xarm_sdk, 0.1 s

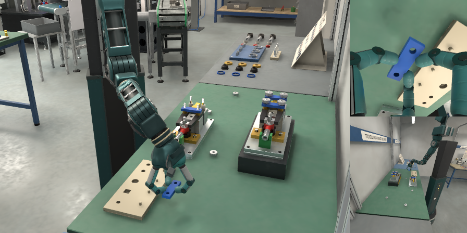R 533 135 53, 0 0 -100, -54 -84 0, 28, tips 0 -26 137, 17 10 135, -18 10 135. Base. Camera 1401 36 699, -89 12 -43, 15 99 -2
arm.set_servo_cartesian([533.4, 135.0, 52.9, -180.0, -0.2, -32.8])
arm.set_gripper_position(161)
arm.move_thumb(0.0, -26.2, 136.6)
arm.move_index(17.5, 10.1, 135.1)
arm.move_middle(-17.6, 10.2, 135.4)
base.move(0.0, 0.0, 0.0)

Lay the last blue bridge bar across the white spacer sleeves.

arm.set_servo_cartesian([520.0, 140.1, 106.7, -180.1, 0.0, -31.5])
arm.set_gripper_position(76)
arm.move_thumb(0.0, -18.7, 133.0)
arm.move_index(13.6, 5.2, 132.0)
arm.move_middle(-13.6, 5.2, 132.4)
